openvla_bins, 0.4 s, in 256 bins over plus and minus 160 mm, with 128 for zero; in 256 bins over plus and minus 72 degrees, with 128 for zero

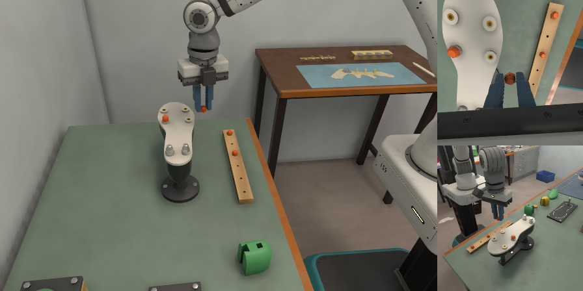R -39 -101 837, -3 79 61, 93 -21 31, 17. Camera 1404, 2 -79 -61

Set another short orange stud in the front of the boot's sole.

103 123 134 129 86 95 0
